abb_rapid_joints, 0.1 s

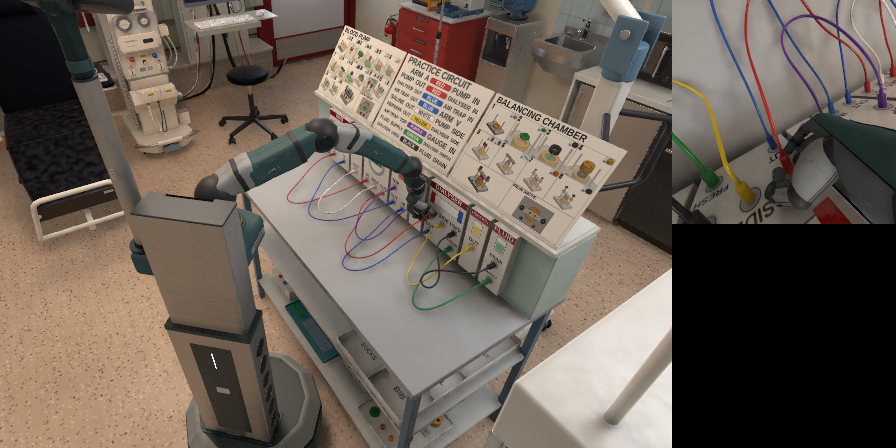R joints 57 62 64 33 -120, 419 -614 980, -13 -75 -64, 49 52 -70, 14, tips 18 27 107, 17 67 108, 7 44 73. Torso joints 772. Base. Camera -848 -529 1978, 75 15 -64, 20 -98 0
MoveAbsJ [56.8,62.3,64.1,33.3,-120.0], vmax, fine, tool0;
g_MoveTo 13.7;
Set_thumb [17.6,26.8,106.8];
Set_index [17.2,67.2,107.7];
Set_middle [6.5,43.9,73.3];
Set_torso [771.5];
Set_base [0.0,0.0,0.0];

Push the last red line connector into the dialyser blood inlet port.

MoveAbsJ [56.7,61.3,65.5,32.8,-119.9], vmax, fine, tool0;
g_MoveTo 13.0;
Set_thumb [17.7,27.5,106.7];
Set_index [16.7,67.5,108.1];
Set_middle [6.5,43.9,73.5];
Set_base [-0.2,0.0,0.0];
